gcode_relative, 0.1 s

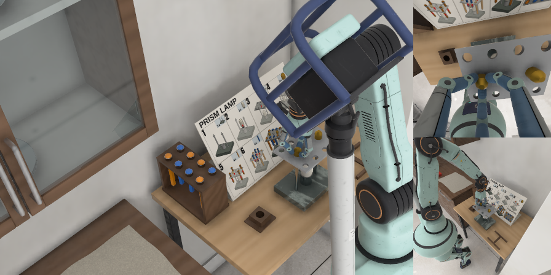R 337 -38 978, 0 1 -100, -52 -85 -1, 18, tips 0 -17 147, 14 7 146, -16 9 147. Base. Camera -539 819 2231, 61 -38 -70, -59 -80 -9

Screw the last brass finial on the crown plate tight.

G91 G1 X-0.3 Y-0.4 Z0.5 A-0.2 B0.1 C1.4 S5.0
M100 (thumb) 0.0 -5.5 2.5
M100 (index) 6.5 1.7 3.0
M100 (middle) -6.1 5.1 3.5
